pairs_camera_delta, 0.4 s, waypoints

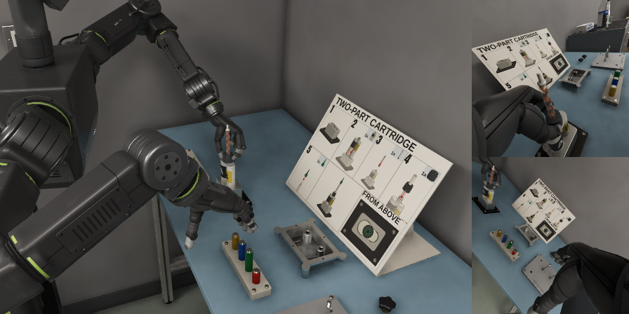R -31 123 765, 1 87 50, 85 -27 46, 81, tips 13 -10 103, 18 89 104, 3 90 105, -11 90 102, -24 88 86. L -21 -4 1276, -7 100 6, -99 -8 14, 21, tips 14 -23 104, 20 -56 105, 5 -57 104, -8 -35 47, -18 -35 43. Camera 772, 0 -87 -50

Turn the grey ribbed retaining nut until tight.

R: position x=+0 y=+0 z=+0 thumb thumb_x=+0 thumb_y=+0 thumb_z=+0 | L: position x=+2 y=+1 z=+0 rotation rx=+0.3 ry=+16.7 rz=+9.6 grip=-15 thumb thumb_x=+0 thumb_y=-16 thumb_z=-5 index index_x=-1 index_y=+8 index_z=-2 middle middle_x=+0 middle_y=+8 middle_z=-2 ring ring_x=+0 ring_y=+0 ring_z=+0 little little_x=+1 little_y=+1 little_z=+1
